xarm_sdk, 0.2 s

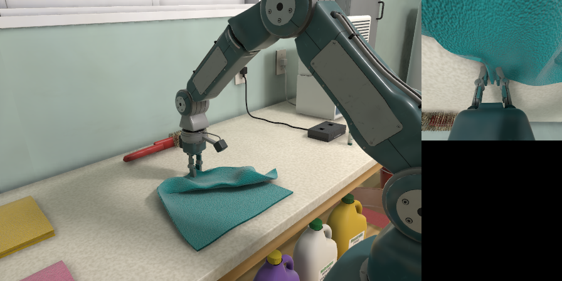R 559 -19 14, 0 3 -100, -12 99 3, 12. Base. Camera -30 511 405, 66 -66 -35, -72 -69 -5
arm.set_servo_cartesian([559.4, -18.5, 13.7, 178.2, 0.3, -173.3])
arm.set_gripper_position(149)
base.move(0.0, 0.0, 0.0)

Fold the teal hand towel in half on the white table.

arm.set_servo_cartesian([558.4, -16.7, 9.1, 178.7, 0.1, -173.3])
arm.set_gripper_position(64)
base.move(0.0, -0.2, 0.0)
